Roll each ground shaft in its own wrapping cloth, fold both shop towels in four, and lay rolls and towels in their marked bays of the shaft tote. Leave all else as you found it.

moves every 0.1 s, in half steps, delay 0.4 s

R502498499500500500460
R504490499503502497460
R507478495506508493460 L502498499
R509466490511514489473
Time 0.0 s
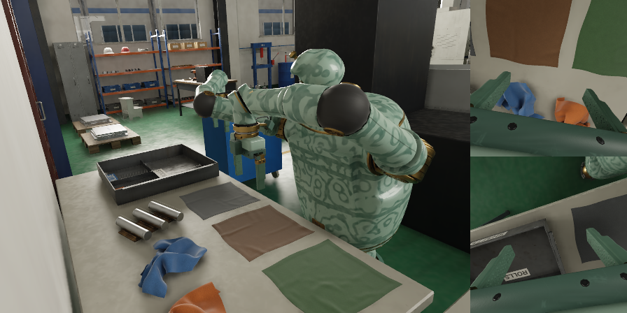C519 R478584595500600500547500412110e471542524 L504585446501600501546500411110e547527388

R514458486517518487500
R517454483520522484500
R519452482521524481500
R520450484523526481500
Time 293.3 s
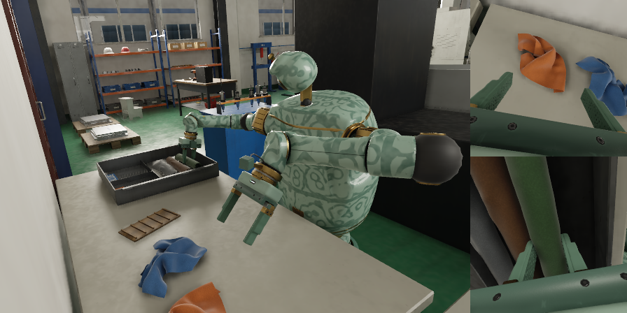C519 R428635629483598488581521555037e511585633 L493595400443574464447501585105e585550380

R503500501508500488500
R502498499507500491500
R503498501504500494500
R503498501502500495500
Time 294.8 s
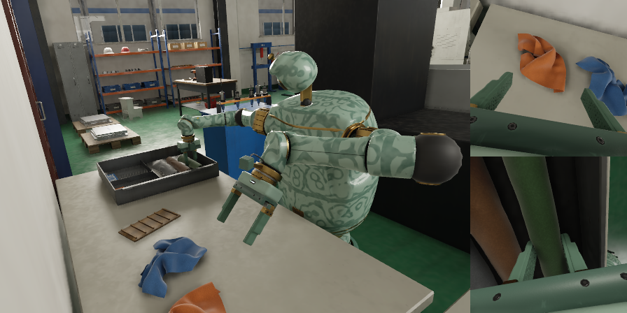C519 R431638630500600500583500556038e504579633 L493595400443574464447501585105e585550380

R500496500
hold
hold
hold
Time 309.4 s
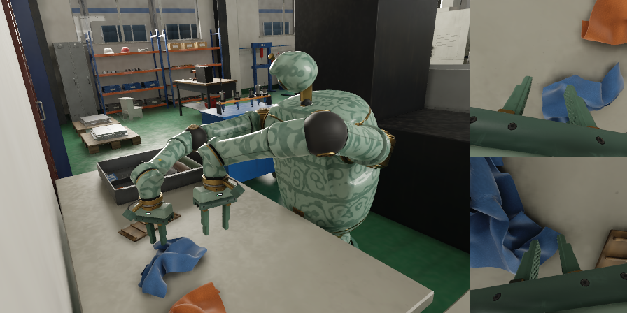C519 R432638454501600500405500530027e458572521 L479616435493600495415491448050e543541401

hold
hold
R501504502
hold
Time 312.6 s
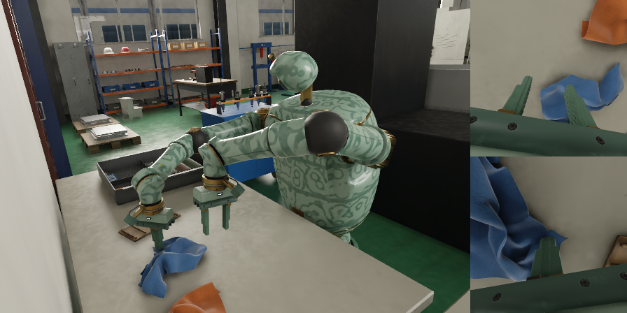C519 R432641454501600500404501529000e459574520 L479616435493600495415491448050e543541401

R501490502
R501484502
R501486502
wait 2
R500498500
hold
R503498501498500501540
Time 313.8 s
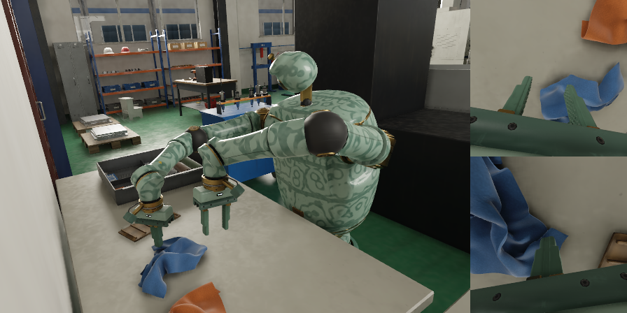C519 R432639454501600500404501530000e458573520 L479616435493600495415491448050e543541401

R507480506500472500500
R507484506501468502500
R507490506501466502500
R507494506500468500500
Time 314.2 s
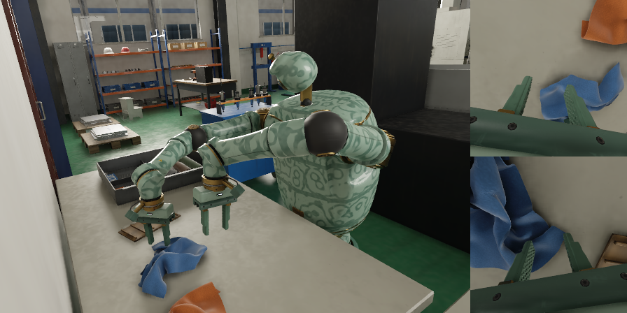C519 R432637454500600500402500521045e458571522 L479616435493600495415491448050e543541401

R507498506500468500500
R507500506500468500500
R507502506500468500500
R507502506500468500500
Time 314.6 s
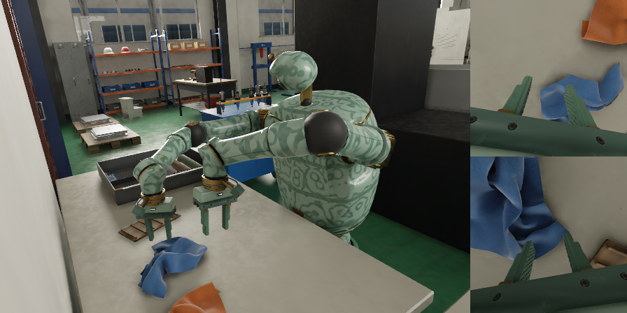C519 R434634455500600500400500499045e457569524 L479616435493600495415491448050e543541401

R508504503500470500500
R506504504500476500500
R504506505500482500500
R503504503500486500500
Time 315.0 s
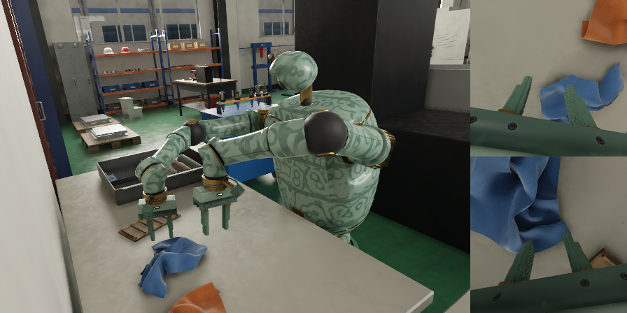C519 R435634456499600500403499476045e456568525 L479616435493600495415491448050e543541401

hold
hold
hold
R501504502
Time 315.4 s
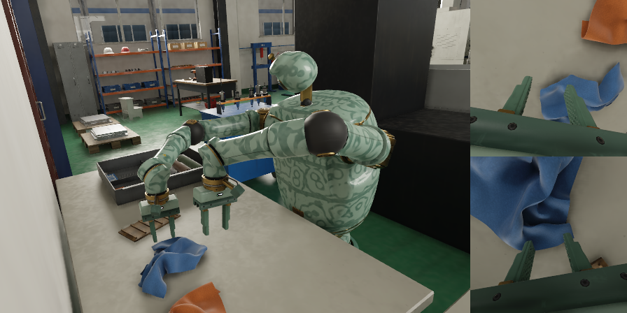C519 R436635457499600500409499459045e455568526 L479616435493600495415491448050e543541401

R499510503
R499512503
R499512503
R499512503
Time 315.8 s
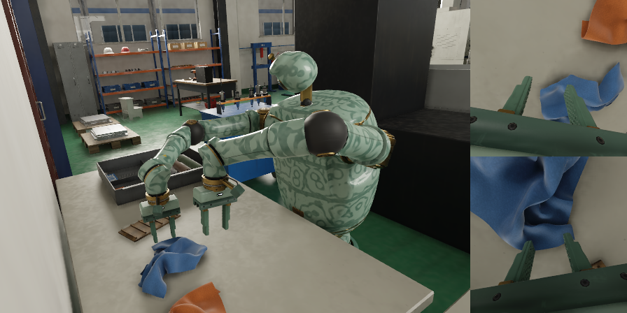C519 R436635457499600500410499456045e455568526 L479616435493600495415491448050e543541401

R499512503
R501512502501498497500
R501512502
R500508500500500500500
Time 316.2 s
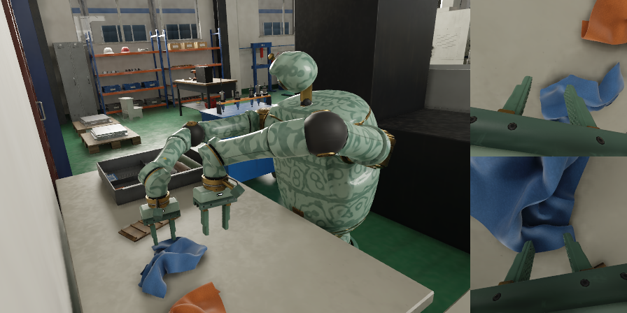C519 R436638458500600500410500456045e455569526 L479616435493600495415491448050e543541401

R500502500
hold
hold
hold
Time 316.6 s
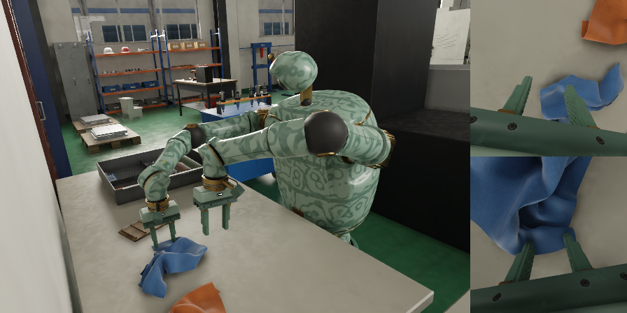C519 R436641458501600500411501455045e455571526 L479616435493600495415491448050e543541401

R501502502
R501504502
hold
hold
R501506502
hold
hold
R501506502502500499492
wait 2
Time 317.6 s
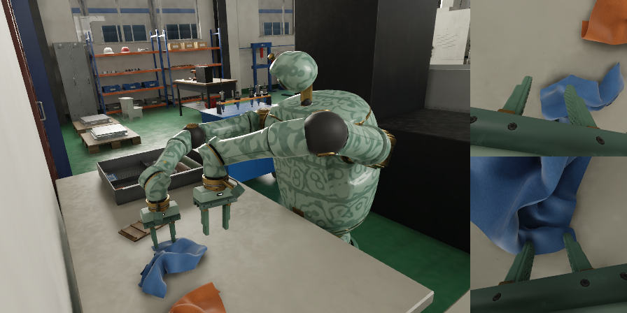C519 R436641458500600500410500455045e455571526 L479616435493600495415491448050e543541401

hold
hold
hold
R503506501501500497490
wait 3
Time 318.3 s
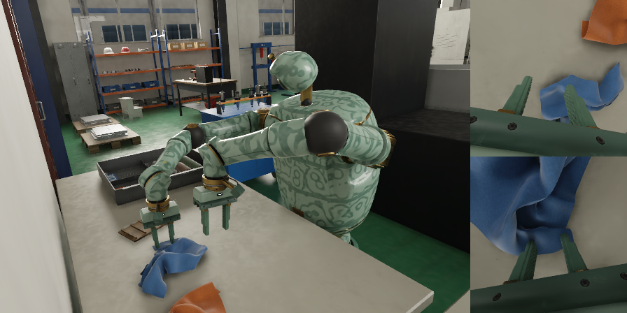C519 R435641458500600500410500455037e455571526 L479616435493600495415491448050e543541401

hold
hold
R503506501500500500492
hold
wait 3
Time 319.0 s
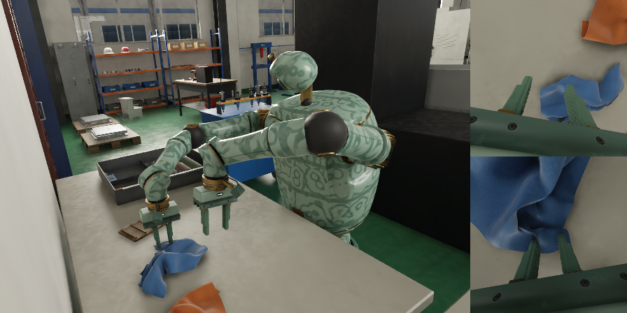C519 R435641458500600500410500456027e455571526 L479616435493600495415491448050e543541401

hold
R503506501502498499490
hold
hold
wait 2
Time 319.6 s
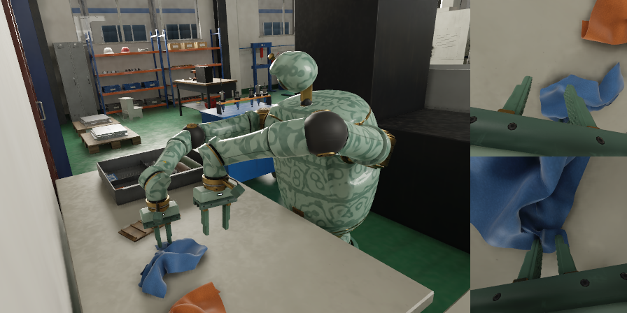C519 R435641458500600499410499456021e455571526 L479616435493600495415491448050e543541401

R503506501502500499496
R503506501502500499509
hold
R500500500500500500500
hold
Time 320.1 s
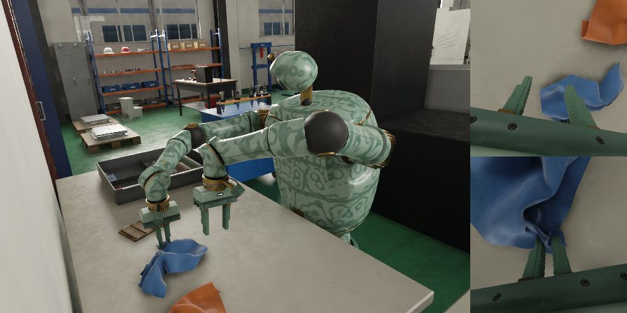C519 R435641458500600500411500455009e455571526 L479616435493600495415491448050e543541401

hold
hold
hold
R500500500500500500494
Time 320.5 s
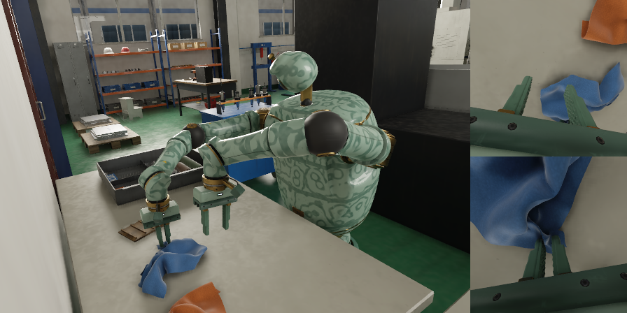C519 R435641458500600500411500455012e455571526 L479616435493600495415491448050e543541401

R500500500500500500494
R501500502500500500495
hold
hold
hold
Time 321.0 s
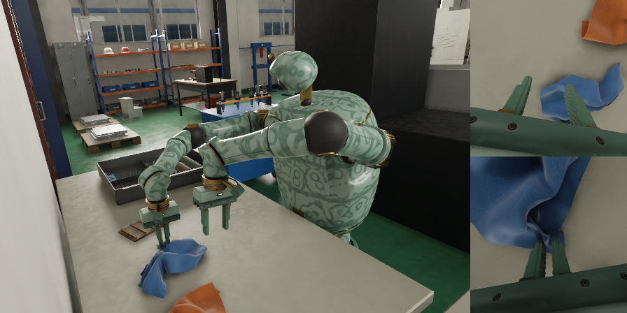C519 R435641458500600500411500455005e455571526 L479616435493600495415491448050e543541401

R502502499500500500490
hold
R500500500
hold
hold
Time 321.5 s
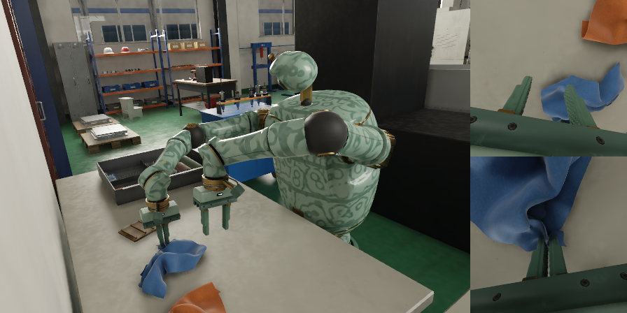C519 R435641458500600500411500455005e455571526 L479616435493600495415491448050e543541401

hold
R501490504500504500500 L506496498503500501500
R504480505500506500500 L510494494505500502500
R505466509500510500500 L516490492508500503500
R508456510502514499500 L520488490510502505500
R511450511500518500500 L522488490512502504500
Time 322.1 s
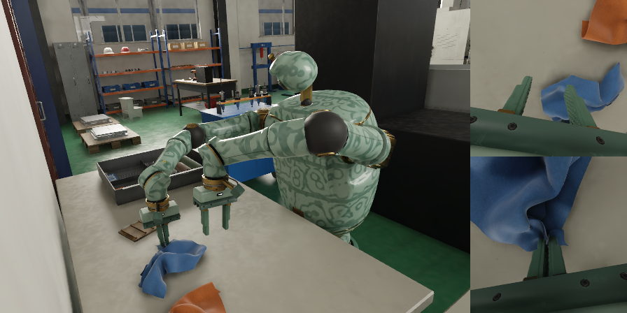C519 R435641458500600500411500455003e455571526 L479616435493600495415491448050e543541401

R514450514500522500500 L522490490512500504500
R515452518500524500500 L522492491512500504500
R519454521502526499500 L521494494515500505500
R521456520502528499500 L521494494515500505500
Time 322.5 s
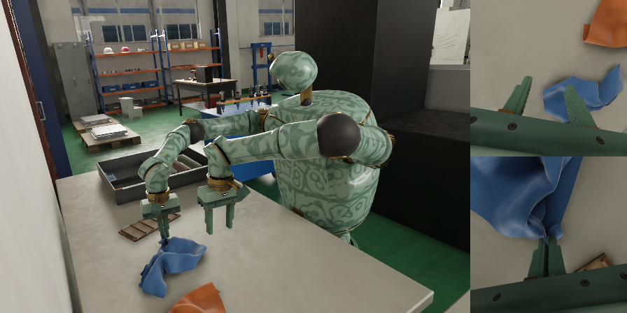C519 R436633459500600500407500463003e454567528 L482614433490600501415492448050e548542397

R522458519502528499500 L521496494513502506500
R525458520500526500500 L522496496512502504500
R526458522500526500500 L520496497512500504500
R526460524500528500500 L520494497513500506500
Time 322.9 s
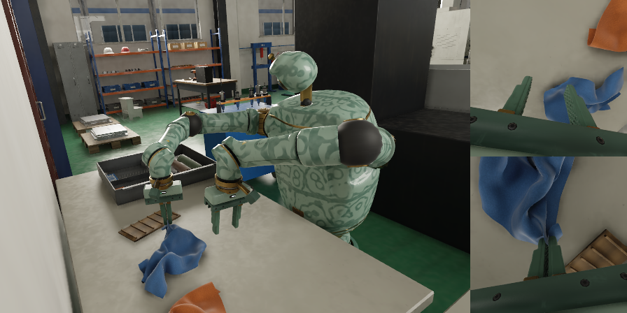C519 R440623463499600500402500480003e453561533 L487612431487599511415495447050e555544391

R528460522499528498500 L519496495515500505500
R527460520501528497500 L519496495514500503500
R527458520502528499500 L518496497512500504500
R527456520502528499500 L516496498513500506500
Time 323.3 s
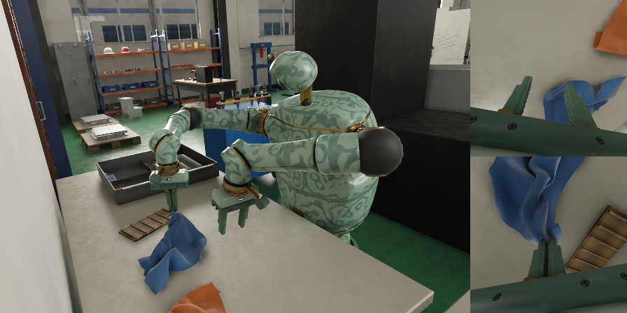C519 R445615467499600500400499500003e452556539 L491612430484597520415497447050e563547386

R526454518500526500500 L515494499513502506500
R525456514500526500500 L514494497513502506500
R524454512500526500500 L514496497511500506500
R524452512500528500500 L514496497511500506500
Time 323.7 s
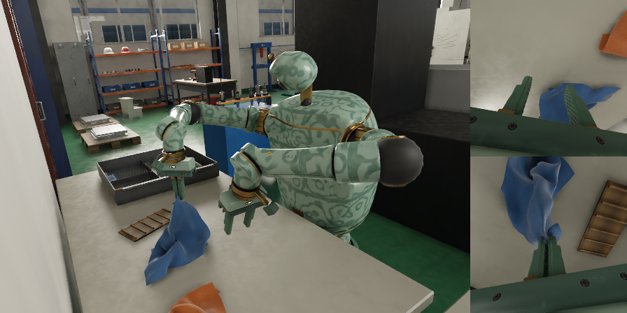C519 R450606471500600500402500521003e452552543 L494611429481594529415499447050e570551383

R524450512500528500500 L514494497511500506500
R523450510502526499500 L512494498511500506500
R523450508502526499500 L511494496509500507500
R523450508500528500500 L511494496509500507500
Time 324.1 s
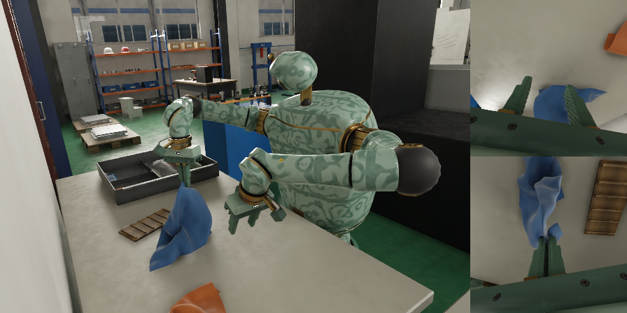C519 R455597474500600500408500539003e453547546 L497610428477590537415500447050e577555380

R525450510500528500500 L510494498511500506500
R523448510500528500500 L510494498510500505500
R524448508500526500500 L510494498510500505500
R524446506500526500500 L510494498511500506500
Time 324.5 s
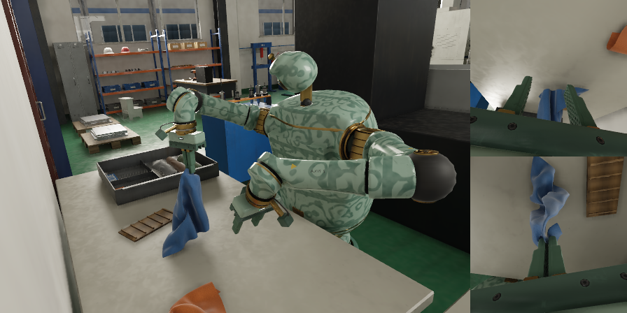C519 R460587476500600501418499557003e454542547 L500609427472586544415499448050e583558379

R524446506500526500500 L507494497509500507500
R521452505500524500500 L507494497509500507500
R517460506500520500500 L506494500508500505500
R512468504500516500500 L504496499506500504500
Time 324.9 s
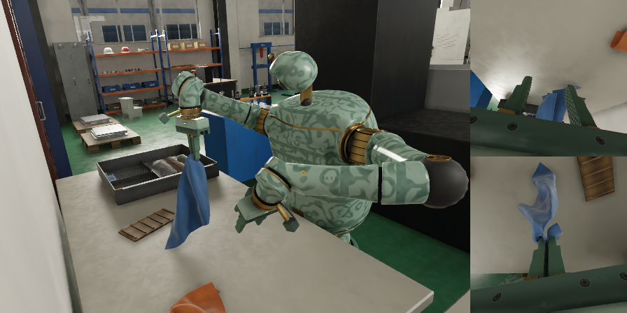C519 R465576477500600500430500572003e456536548 L502608426469581550415500448050e588560378

R510478503500512500500 L502496499505500502500
R507488502
hold
hold
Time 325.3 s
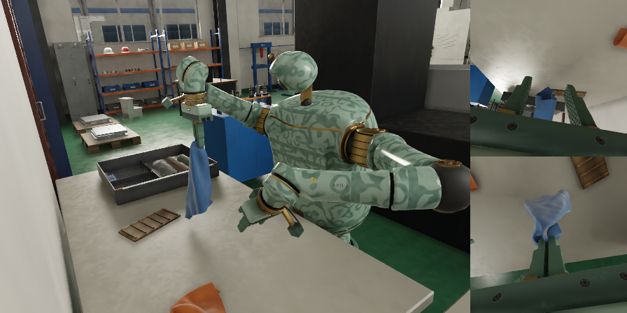C519 R469567478500600500443500582003e459531548 L503607426466576555415500448050e592563378

hold
R500500500
hold
hold
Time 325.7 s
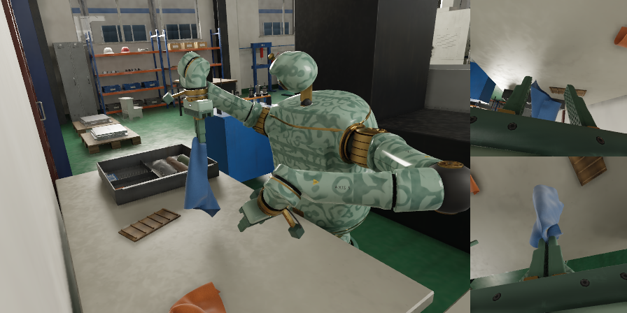C519 R470564478500600500446500584003e460529548 L503607426465575557415500447050e593564378

hold
hold
hold
hold
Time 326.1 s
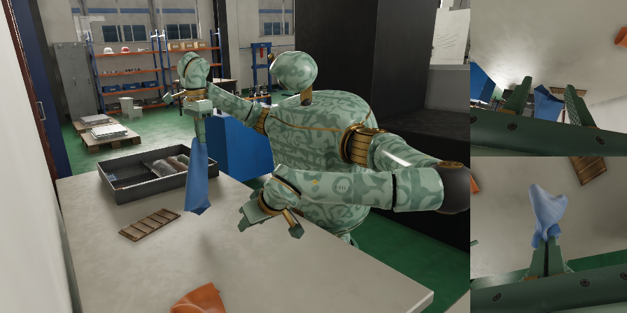C519 R469565478500600500446500584003e460529548 L503607426465575557415500447050e593564378

hold
hold
hold
hold
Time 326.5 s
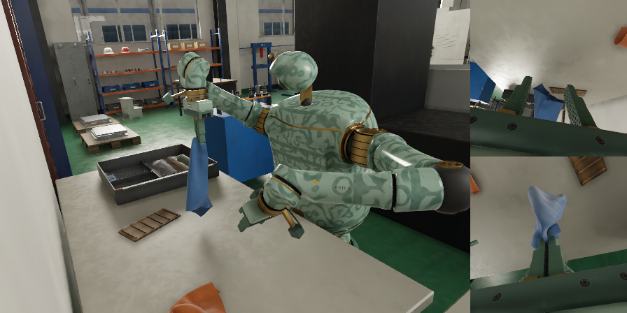C519 R469565478500600500446500584003e460529548 L503607426465575557415500447050e593564378

hold
hold
hold
hold
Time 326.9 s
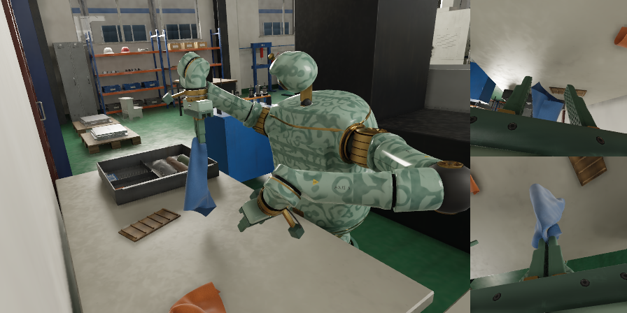C519 R469565478500600500446500584003e460529548 L503607426465575557415500447050e593564378

hold
hold
hold
hold
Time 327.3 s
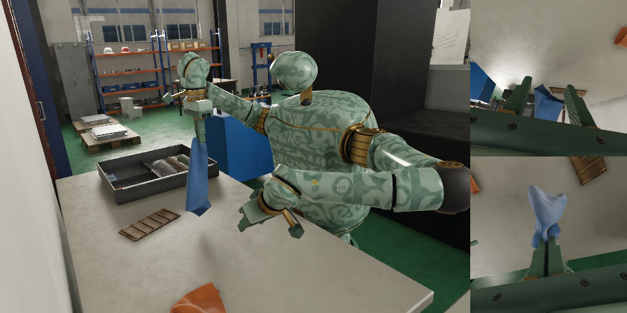C519 R469565478500600500446500584003e460529548 L503607426465575557415500447050e593564378

hold
hold
hold
hold
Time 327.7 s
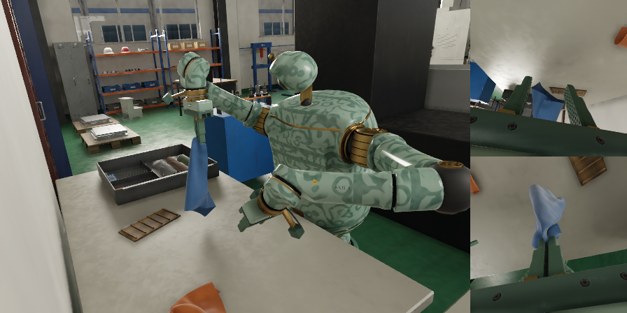C519 R469565478500600500446500584003e460529548 L503607426465575557415500447050e593564378

hold
hold
hold
hold
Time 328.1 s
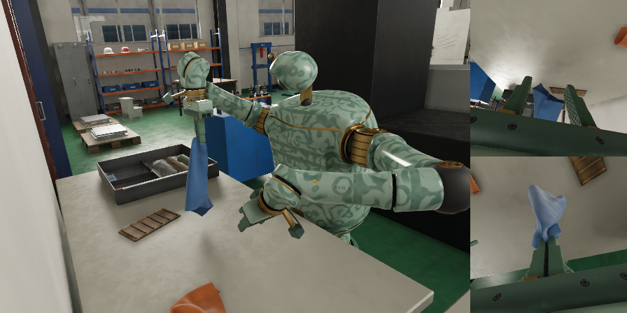C519 R469565478500600500446500584003e460529548 L503607426465575557415500447050e593564378

hold
hold
hold
hold
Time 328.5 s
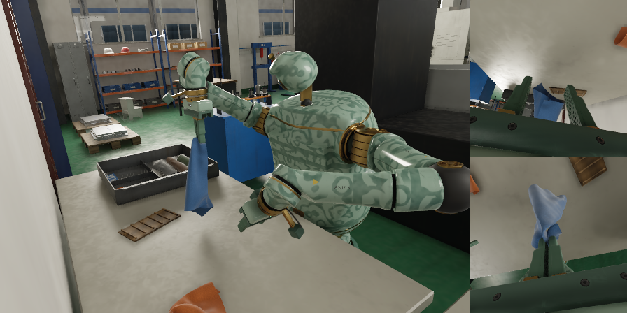C519 R469565478500600500446500584003e460529548 L503607426465575557415500447050e593564378

hold
hold
hold
hold
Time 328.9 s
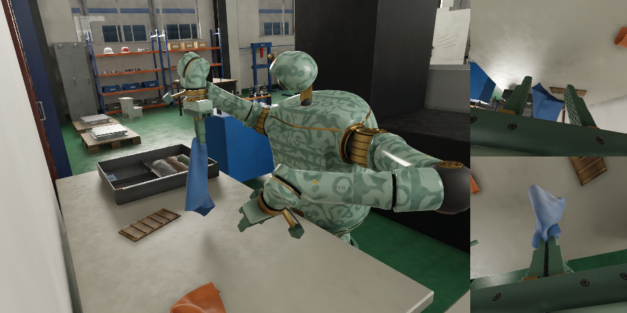C519 R469565478500600500446500584003e460529548 L503607426465575557415500447050e593564378

hold
hold
hold
hold
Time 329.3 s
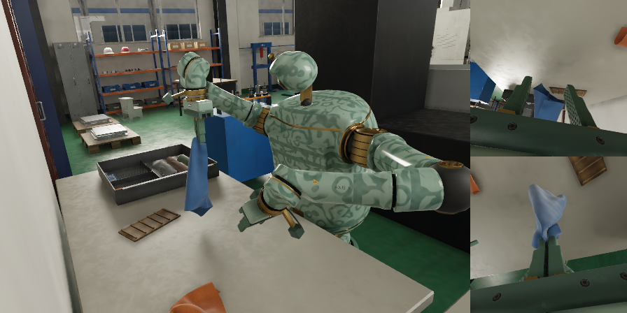C519 R469565478500600500446500584003e460529548 L503607426465575557415500447050e593564378

hold
hold
hold
R502496499500506500500 L499496503501500502490
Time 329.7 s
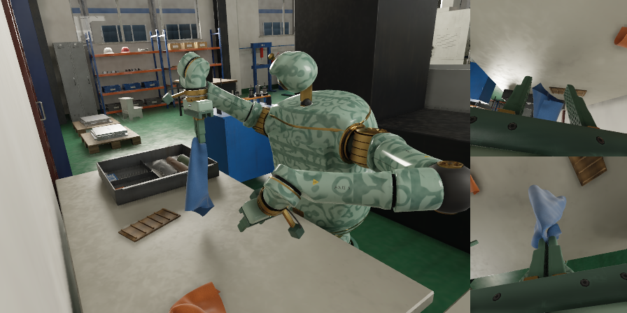C519 R469565478500600500446500584003e460529548 L503607426465575557415500447050e593564378

R504494499500512500500 L495494504
R505494496500516500500 L493492505503500503500
R505492496500520500500 L492490507506500504500
R506492493500524500500 L490488508508500503500
R506490493500526500500 L488486509506500504500
R506490493500526500500 L488486507506500504500
